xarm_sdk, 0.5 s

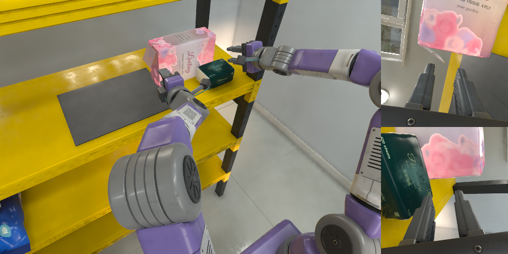R 657 -335 1265, 93 6 -37, 38 -2 93, 30. L 655 -52 1267, 97 -16 -17, -18 -2 -98, 30. Camera 116 208 1709, 54 -37 -75, -53 -84 4
right.set_servo_cartesian([657.0, -335.2, 1265.4, 112.0, -2.1, 92.7])
right.set_gripper_position(274)
left.set_servo_cartesian([655.4, -52.5, 1267.2, -99.9, -2.6, -99.0])
left.set_gripper_position(268)

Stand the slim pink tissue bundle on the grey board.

right.set_servo_cartesian([663.4, -336.6, 1264.2, 112.1, -1.0, 92.7])
left.set_servo_cartesian([663.2, -52.5, 1262.0, -99.0, -1.4, -98.1])
